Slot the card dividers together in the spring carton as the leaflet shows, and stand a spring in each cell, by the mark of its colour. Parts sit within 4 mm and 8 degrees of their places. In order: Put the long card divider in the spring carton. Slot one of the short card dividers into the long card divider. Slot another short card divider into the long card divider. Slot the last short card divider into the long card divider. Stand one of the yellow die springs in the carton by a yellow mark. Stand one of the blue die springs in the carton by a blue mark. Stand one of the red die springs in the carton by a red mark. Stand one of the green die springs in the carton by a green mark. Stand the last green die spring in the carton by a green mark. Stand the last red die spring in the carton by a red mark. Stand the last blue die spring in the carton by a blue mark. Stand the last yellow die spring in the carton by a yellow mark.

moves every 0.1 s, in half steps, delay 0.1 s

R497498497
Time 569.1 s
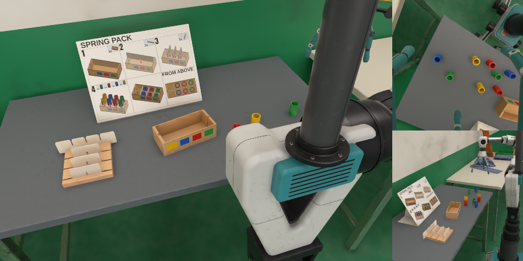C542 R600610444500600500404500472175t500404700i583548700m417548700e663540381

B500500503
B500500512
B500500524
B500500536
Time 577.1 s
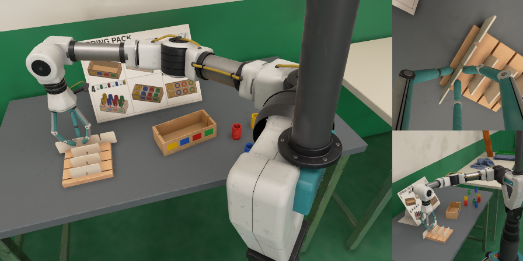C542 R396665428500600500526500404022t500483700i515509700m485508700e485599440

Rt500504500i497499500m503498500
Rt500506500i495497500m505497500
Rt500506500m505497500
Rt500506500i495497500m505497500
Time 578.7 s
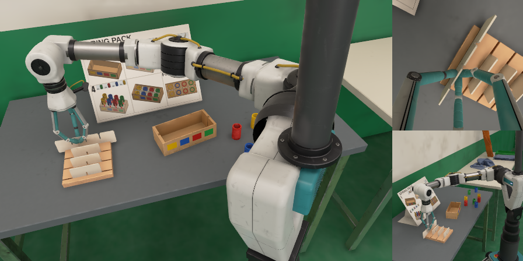C542 R396662428500600500526500404000t500494699i504504699m496504699e485597440

R529410499
R561422504500496500500
R594450509500494500500
R618476511500492500500
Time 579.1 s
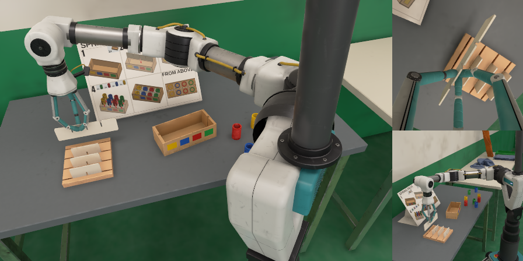C542 R405649429499600500528500404000t500494699i504504699m496504699e492592448

R626490511500492500500
R628496511500490498500
R627498509499490496500e607496561
R627498509499490496500e607490555
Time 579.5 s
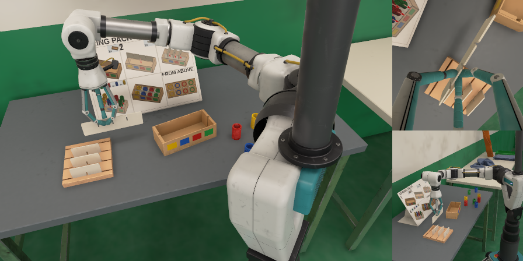C542 R428648432499600501534501406000t500494699i504504699m496504699e511594461

R627498509500490498500
R627500509500490498500
R626500509500492498500
R626498509499492496500
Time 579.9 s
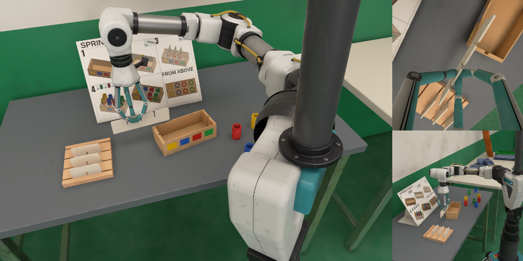C542 R451648434499600501539501408000t500494699i504504699m496504699e531593469

R626498509499492496500
R620498511500490498500
R611502509500492498500
R585506505500494498500
